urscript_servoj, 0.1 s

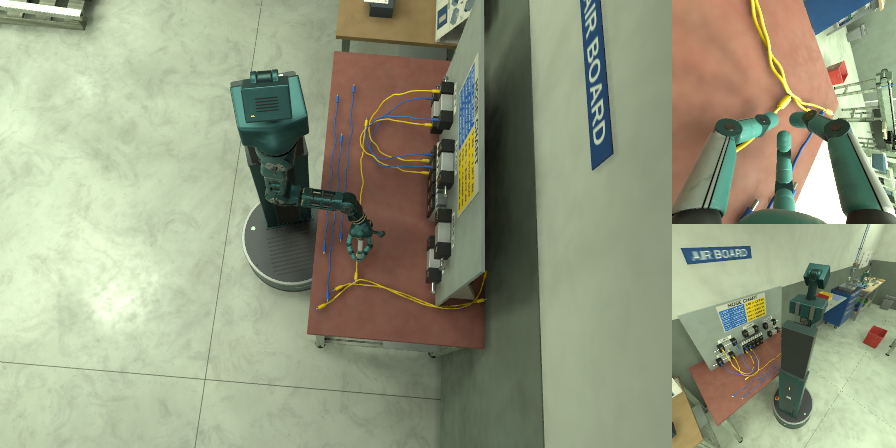R joints -70 -10 98 -29 -53 140, 332 234 60, 77 -22 -60, 5 -91 41, 17, tips 0 -17 153, 14 8 153, -14 8 153. Torso joints 801. Base. Camera 805 -21 2122, -29 9 -95, 22 98 3
servoj([-1.2276, -0.1751, 1.7060, -0.4985, -0.9224, 2.4442])
rq_move(226)
set_thumb([0.000, -0.017, 0.153])
set_index([0.014, 0.008, 0.153])
set_middle([-0.014, 0.008, 0.153])
set_torso([0.801])
set_base([0.000, 0.000, 0.0000])

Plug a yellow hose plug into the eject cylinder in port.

servoj([-1.1988, -0.1697, 1.6780, -0.5094, -0.8988, 2.4691])
set_index([0.015, 0.008, 0.152])
set_middle([-0.015, 0.009, 0.153])
